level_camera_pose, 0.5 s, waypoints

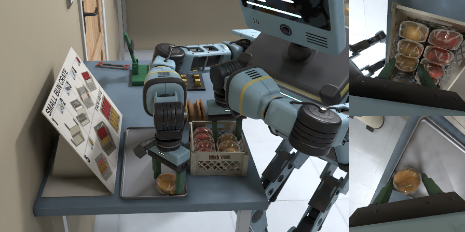R -9 730 882, 0 100 0, -72 0 69, 75. L 166 692 1050, 9 100 0, -100 9 -1, 58. Base. Camera 756, 1 51 86, 100 -1 0
R498682471500600500428500569075 L542673512509600500400509499058 B500500500

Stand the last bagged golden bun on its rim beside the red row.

R498683471500600500428500569067 L542667513509600500400509498058
